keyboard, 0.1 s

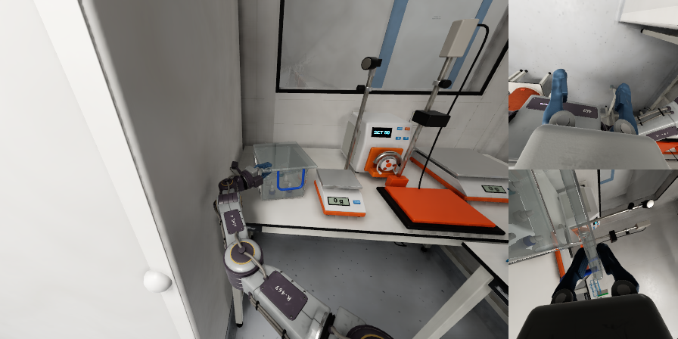R 52 370 650, 78 -12 61, -9 -99 -8, 11. L -131 357 -5, 0 100 0, 24 0 97, 72. Base. Head -76 30. Camera 551, 0 50 87, 100 0 0

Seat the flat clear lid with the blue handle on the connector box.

R> d1 f2 x11
